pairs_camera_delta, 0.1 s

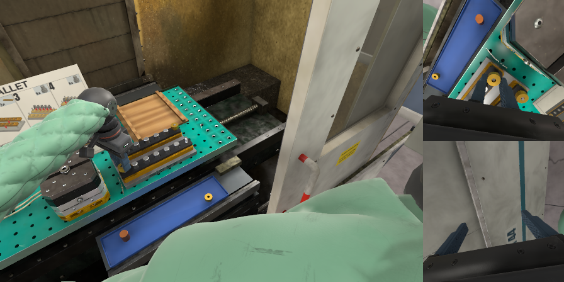R 547 308 862, -44 -4 90, 40 89 23, 110. L -262 69 731, 4 73 69, -85 -34 40, 25. Base. Camera 1568, -4 -72 -70

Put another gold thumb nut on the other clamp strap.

R: position x=+0 y=+0 z=+0 rotation rx=-0.1 ry=-0.1 rz=+0.1 | L: position x=+1 y=+1 z=+1 rotation rx=+1.2 ry=+16.0 rz=+15.0 grip=-25 | base forward=+0 left=+0 turn_left=+0.0
